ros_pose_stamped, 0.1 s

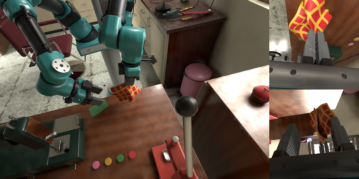R 723 -134 139, 8 68 -73, -100 9 -2, 56. L 726 11 172, 1 -21 -98, 100 -8 3, 2. Camera 1113 -47 599, -62 12 -78, 32 94 -11
right_pose: {position: {x: 0.7232, y: -0.1341, z: 0.1393}, orientation: {x: -0.629, y: 0.685, z: 0.241, w: 0.277}}
right_gripper: {position: 0.0559}
left_pose: {position: {x: 0.7262, y: 0.0107, z: 0.1715}, orientation: {x: 0.733, y: 0.671, z: -0.070, w: 0.082}}
left_gripper: {position: 0.0021}

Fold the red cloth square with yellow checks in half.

right_pose: {position: {x: 0.7276, y: -0.1402, z: 0.1430}, orientation: {x: -0.621, y: 0.683, z: 0.261, w: 0.280}}
left_pose: {position: {x: 0.7294, y: 0.0100, z: 0.1826}, orientation: {x: 0.733, y: 0.673, z: -0.075, w: 0.069}}
left_gripper: {position: 0.0000}
